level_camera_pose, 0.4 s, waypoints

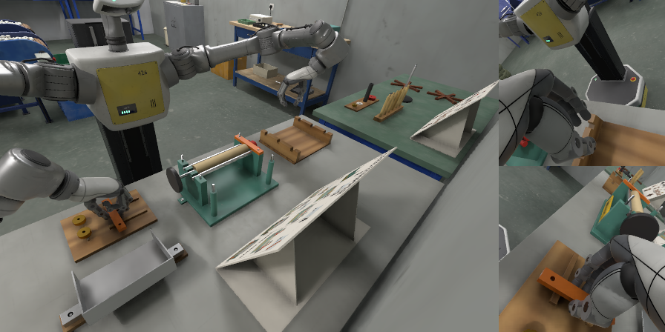R -331 524 430, 1 100 0, 75 -1 66, 15, tips 16 34 134, 26 65 136, 6 66 135, -11 44 68. L 189 374 891, 0 100 0, 100 0 -6, 24, tips 15 -30 134, 25 -71 136, 6 -71 135, -12 -72 131. Base. Camera 554, 4 62 78, 100 -7 0
R417631357501600500575499566015t500500500i500500500m500500500r500500500 L547593473500600500600500494024t500500500i500500500m500500500r500500500 B500500500

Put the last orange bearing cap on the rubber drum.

R417629357501600500575499566001t501516495i498491497m500493497r500501495 L547593473500600500600500494025i500499500m500499500
